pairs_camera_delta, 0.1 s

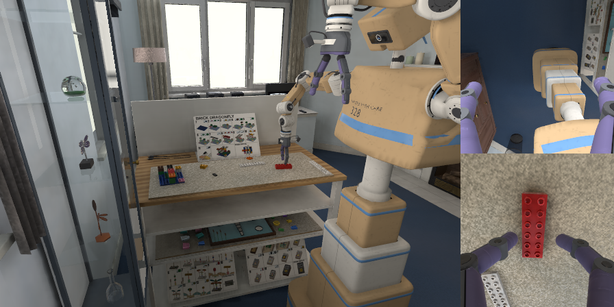R 316 39 1528, 1 94 35, 8 35 -93, 44, tips 0 -31 146, 0 29 147. L 255 -156 682, -3 94 34, -24 -34 91, 126, tips 0 75 146, 0 -74 147. Base. Camera 641, -1 -94 -35

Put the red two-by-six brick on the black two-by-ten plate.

R: position x=+2 y=-1 z=+1 thumb thumb_x=+0 thumb_y=+0 thumb_z=+0 index index_x=+0 index_y=+0 index_z=+0 | L: position x=+3 y=-2 z=+0 rotation rx=+0.0 ry=+0.0 rz=+0.1 | base forward=+0 left=+0 turn_left=+0.0
